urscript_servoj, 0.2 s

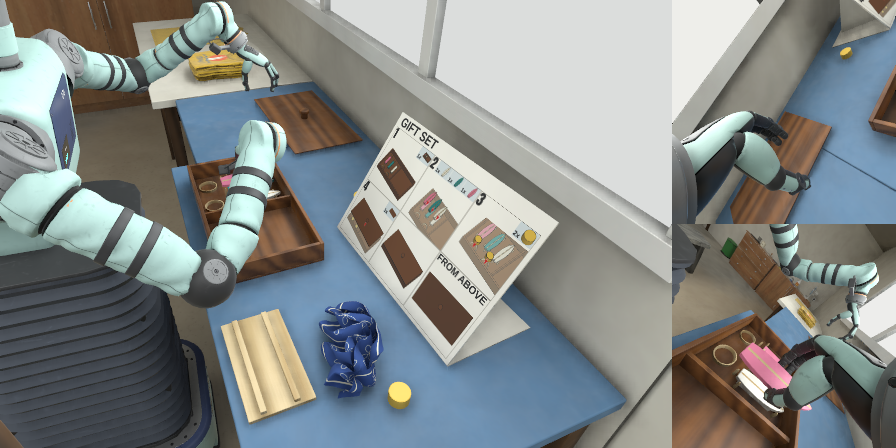R joints 53 28 -39 105 103 -83 -6, 421 35 111, -2 21 -98, -7 97 21, 30, tips 13 18 104, 18 61 105, 3 61 105. L joints 34 57 4 104 95 -106 39, 526 370 182, -1 0 -100, -96 28 0, 56, tips 13 -5 105, 18 -74 105, 3 -74 105. Torso joints 226. Base. Camera 319 -869 677, 26 74 -62, 95 -32 2
servoj([0.9200, 0.4967, -0.6810, 1.8248, 1.7997, -1.4565, -0.1027]) # right
rq_move(160) # right
set_thumb([0.013, 0.018, 0.104]) # right
set_index([0.018, 0.061, 0.105]) # right
set_middle([0.003, 0.061, 0.105]) # right
servoj([0.5898, 0.9968, 0.0691, 1.8170, 1.6525, -1.8477, 0.6774]) # left
rq_move(79) # left
set_thumb([0.013, -0.005, 0.105]) # left
set_index([0.018, -0.074, 0.105]) # left
set_middle([0.003, -0.074, 0.105]) # left
set_torso([0.226])
set_base([0.000, 0.000, 0.0000])

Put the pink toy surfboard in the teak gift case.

servoj([0.9733, 0.3581, -0.7208, 1.7154, 1.6947, -1.3967, -0.1040]) # right
rq_move(207) # right
set_thumb([0.014, 0.025, 0.104]) # right
set_index([0.018, 0.057, 0.104]) # right
set_middle([0.003, 0.059, 0.104]) # right
servoj([0.5891, 0.9964, 0.0700, 1.8172, 1.6531, -1.8471, 0.6769]) # left
rq_move(77) # left
set_thumb([0.013, -0.006, 0.104]) # left
set_middle([0.003, -0.073, 0.105]) # left
set_base([0.000, 0.000, 0.0003])
